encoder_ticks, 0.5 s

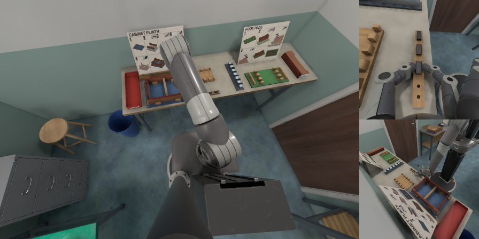R joints -25 64 -14 100 139 -51 73, 578 -85 35, 6 -74 -67, -99 -12 4, 13, tips 0 -20 176, 30 125 157, 0 16 179, -30 125 157. Torso joints 880. Base. Camera -3 153 903, 37 -2 -93, -6 -100 0
1765,2780,1893,3186,3627,1471,2876,13,0,-20,176,30,125,157,0,16,179,-30,125,157,880,0,0,2048

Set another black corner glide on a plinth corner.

1767,2750,1895,3201,3639,1456,2865,0,0,-15,173,30,113,165,0,7,174,-30,114,165,880,0,0,2048
